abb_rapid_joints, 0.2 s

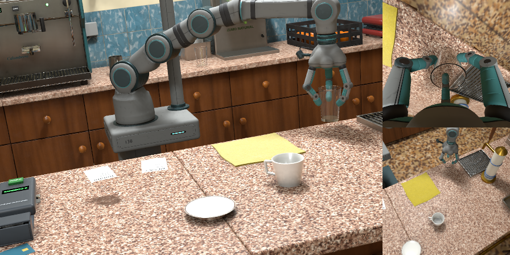R joints -54 57 -4 39 0 88 -36, 510 561 97, 0 -1 -100, 0 100 -1, 56, tips 0 -35 177, 36 19 179, -35 17 179. Camera 2133 -263 561, -94 21 -28, 25 96 -10
MoveAbsJ [-54.2,57.1,-3.8,39.3,-0.2,87.7,-35.8], vmax, fine, tool0;
g_MoveTo 56.3;
Set_thumb [0.0,-34.8,176.8];
Set_index [35.8,18.6,178.5];
Set_middle [-34.5,17.4,178.6];

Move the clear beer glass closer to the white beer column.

MoveAbsJ [-54.5,58.9,-3.9,37.9,0.0,87.1,-35.6], vmax, fine, tool0;
g_MoveTo 41.5;
Set_thumb [0.0,-24.9,173.2];
Set_index [14.5,9.7,170.4];
Set_middle [-13.0,10.7,169.7];
